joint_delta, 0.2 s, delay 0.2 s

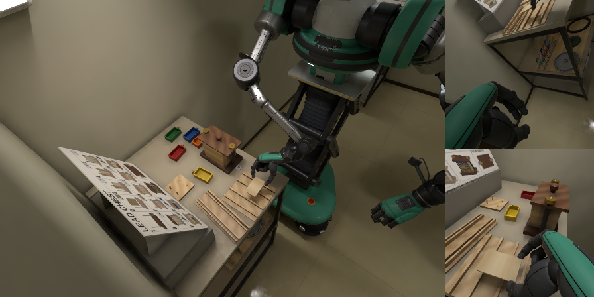R joints 62 0 -104 76 -149 105 2, 451 14 863, 53 4 -85, 7 -100 0, 25, tips 15 19 124, 15 74 125, 7 45 63, -10 42 56, -22 42 51. L joints -33 38 26 106 75 -61 -56, 306 409 845, 0 0 -100, -80 60 0, 13, tips 15 -33 124, 24 -61 125, 7 -61 125, -10 -40 66, -21 -39 60. Torso joints 365. Base. Camera 862 297 1672, -41 -48 -78, -67 74 -9

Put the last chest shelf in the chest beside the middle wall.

R553536430632573533609485t500511498i501488498m500500500r500500500l500500500 L500500500500499500500500t500500500i501499500m500500500r500500500l500500500 B500500500
